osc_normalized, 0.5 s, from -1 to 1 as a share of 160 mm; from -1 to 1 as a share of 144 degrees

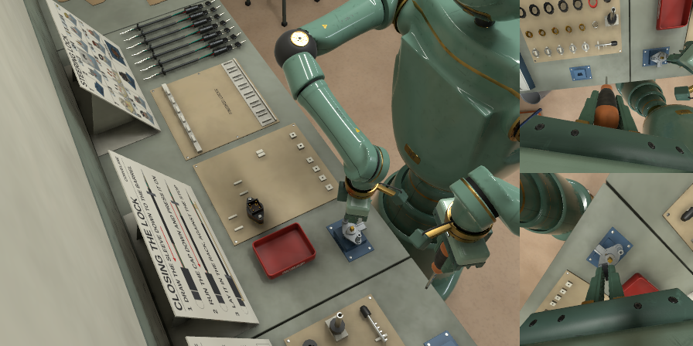R 381 80 901, 2 0 -100, 61 79 1, 9. L 358 309 1081, 0 0 -100, -34 -94 0, 29. Base. Camera 793 515 1919, -22 -52 -82, -89 45 -5

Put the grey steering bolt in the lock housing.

[-0.173, 0.063, -0.174, -0.001, 0.003, 0.231, 1.00, 0.000, 0.000, 0.000, 0.000, 0.000, 0.000, 1.00, 0.000, 0.000, 0.000]
